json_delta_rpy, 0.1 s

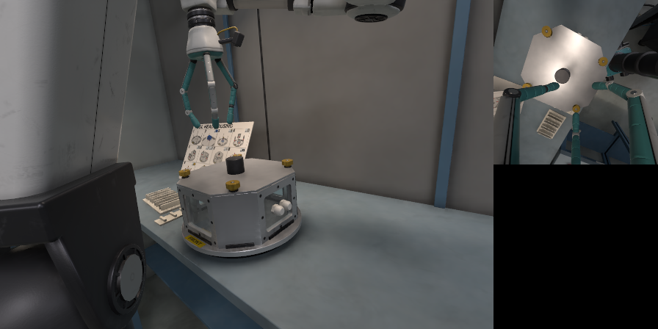R 416 -97 300, 1 1 -100, -65 76 0, 78, tips 0 -45 199, 39 22 200, -39 23 199. Base. Camera -143 -168 328, 97 1 -25, -2 -99 -10

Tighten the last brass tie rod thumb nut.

{"arm": {"position": {"x": -0.1, "y": -0.5, "z": 0.1}}}
